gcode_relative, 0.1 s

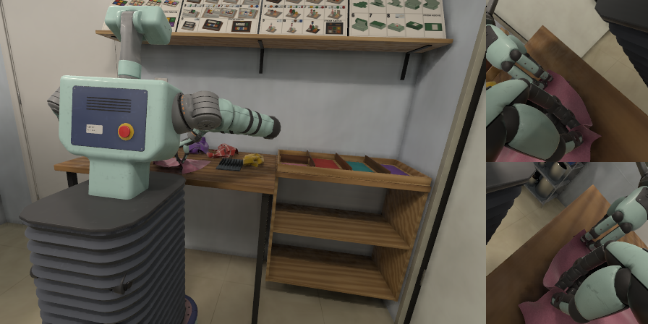R 337 -55 856, -3 0 -100, 0 100 0, 0, tips 13 36 103, 17 47 104, 3 47 103. L 336 68 856, -4 0 -100, 0 100 0, 0, tips 13 -36 102, 18 -46 104, 3 -45 103. Base. Camera -650 -471 1158, 95 13 -27, 15 -99 6

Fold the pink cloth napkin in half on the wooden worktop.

T1 G91 G1 X-7.1 Y-0.1 Z5.7 A0.0 B0.5 C-0.1 S0.0
T2 G91 G1 X-8.1 Y-0.8 Z5.0 A0.0 B0.5 C-0.1 S0.1
